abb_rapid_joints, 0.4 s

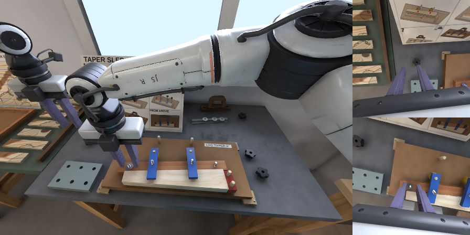R joints 111 -16 -104 78 -66 76 -94, 357 153 67, 0 0 -100, 3 -100 0, 31. L joints 121 61 -117 93 104 -90 32, 469 379 113, 0 0 -100, 5 -100 0, 35. Torso joints 325. Base. Camera 153 3 440, 74 2 -67, 3 -100 0
T_ROB_R: MoveAbsJ [110.6,-15.5,-103.8,77.6,-66.0,76.4,-93.9], vmax, fine, tool0;
T_ROB_R: g_MoveTo 31.3;
T_ROB_L: MoveAbsJ [121.2,61.3,-117.0,93.2,104.2,-90.0,31.6], vmax, fine, tool0;
T_ROB_L: g_MoveTo 35.3;
Set_torso [324.7];
Set_base [0.0,0.0,0.0];

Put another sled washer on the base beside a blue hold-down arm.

T_ROB_R: MoveAbsJ [113.5,-6.0,-106.1,78.1,-62.5,78.0,-85.3], vmax, fine, tool0;
T_ROB_R: g_MoveTo 41.1;
T_ROB_L: MoveAbsJ [121.1,61.4,-117.1,93.4,104.2,-89.9,31.6], vmax, fine, tool0;
Set_torso [325.5];
